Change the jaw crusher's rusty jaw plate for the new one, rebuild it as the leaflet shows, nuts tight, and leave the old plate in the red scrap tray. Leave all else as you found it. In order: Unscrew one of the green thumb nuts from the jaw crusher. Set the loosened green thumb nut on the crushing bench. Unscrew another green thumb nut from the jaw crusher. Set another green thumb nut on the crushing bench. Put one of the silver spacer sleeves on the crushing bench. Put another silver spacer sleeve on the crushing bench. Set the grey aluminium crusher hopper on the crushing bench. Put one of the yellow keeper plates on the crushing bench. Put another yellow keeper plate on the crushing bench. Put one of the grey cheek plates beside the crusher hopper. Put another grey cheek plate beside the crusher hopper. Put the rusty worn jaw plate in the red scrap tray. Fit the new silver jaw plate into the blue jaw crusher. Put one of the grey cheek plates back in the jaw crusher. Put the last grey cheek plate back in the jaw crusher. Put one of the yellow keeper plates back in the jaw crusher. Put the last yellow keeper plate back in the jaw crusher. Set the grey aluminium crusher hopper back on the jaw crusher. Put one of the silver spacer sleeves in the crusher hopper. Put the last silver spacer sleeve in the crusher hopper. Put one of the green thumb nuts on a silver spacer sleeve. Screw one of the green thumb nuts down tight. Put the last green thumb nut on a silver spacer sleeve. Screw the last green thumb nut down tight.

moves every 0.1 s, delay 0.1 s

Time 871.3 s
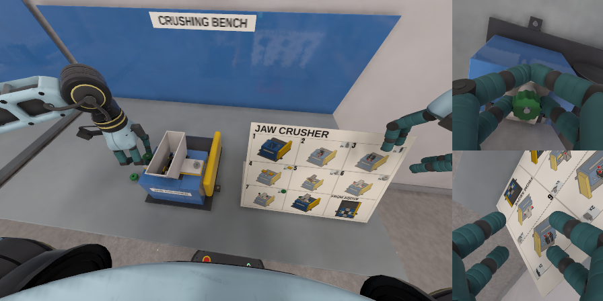C552 R589557294501600500459500591037t519474631i519526631m481526631r481474631e626536237 L437591317500600501493499600000t519507626i519497624m481481631r481518631e379533267

L499499502500520500500
L499499502500520500500
L499499502500521500500
L500499502500521500500t500483489m500544468
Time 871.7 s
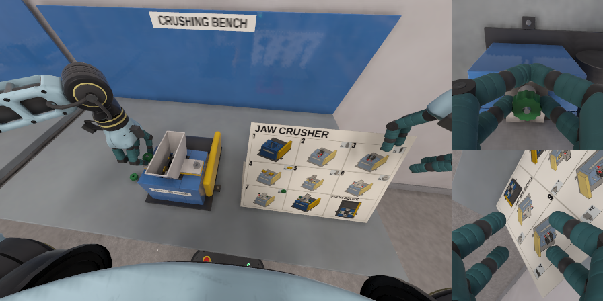C552 R589557294501600500459500591037t519474631i519526631m481526631r481474631e626536237 L437591318500600500517500599000t519507626i519497624m481481631r481518631e379534268

L500499502500521499500i500525480
L500499502500520499500
L500498502501520499500
L500498501501520500500t500482489i500526480m500545467
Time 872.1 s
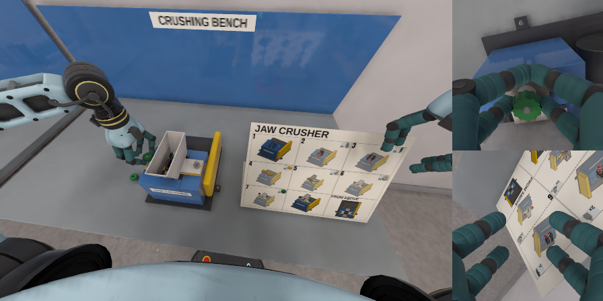C552 R589557294501600500459500591037t519474631i519526631m481526631r481474631e626536237 L437591319501600500539500592000t519507626i519497624m481481631r481518631e380533269

L501499501500521500500
L501499501500521500500
L501500501500521500500
L501500501500520500500t500483489m500544468e501501503
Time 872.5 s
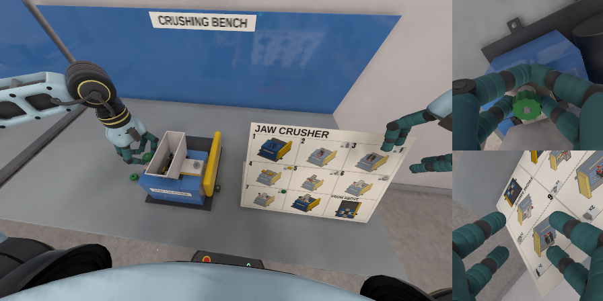C552 R589557294501600500459500591037t519474631i519526631m481526631r481474631e626536237 L438591320500600500560500580000t519507626i519497624m481481631r481518631e380532269

L501499501500520500500i500525480
L501499500500517500500
L500499499500511500500i500526480
Lt500482489m500544467
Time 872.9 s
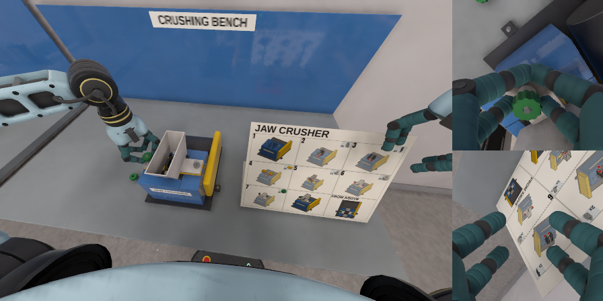C552 R589557294501600500459500591037t519474631i519526631m481526631r481474631e626536237 L438591321500600500574500567000t519507626i519497624m481481631r481518631e381532270

hold
hold
hold
Lm500544468
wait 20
L497499496500485500500t500483490i500525481m500543469r500456468
